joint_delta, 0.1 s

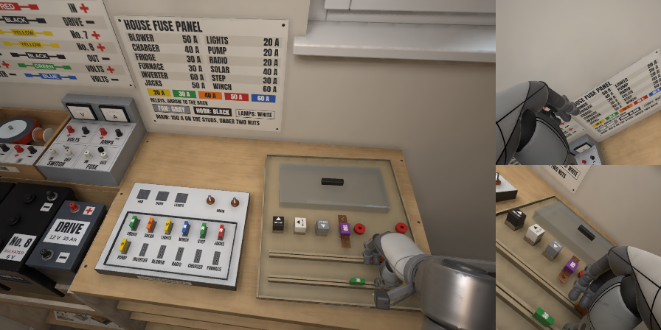R joints 11 84 -53 123 17 -40 75, 493 -428 96, 0 0 -100, 100 3 0, 27, tips 15 29 134, 26 73 135, 7 72 136, -11 44 71. L joints 98 41 -48 93 69 -105 65, 688 69 619, 0 0 -100, -100 0 0, 104, tips 9 10 133, 25 -112 135, 7 -113 135, -11 -113 131. Torso joints 835. Base. Camera 257 -187 711, 65 4 -76, 2 -100 -3

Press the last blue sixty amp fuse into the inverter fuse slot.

R479500503471478513535499t500501500i500499500m500500500r500500500 L503499500495501499497500 T497 B500500500
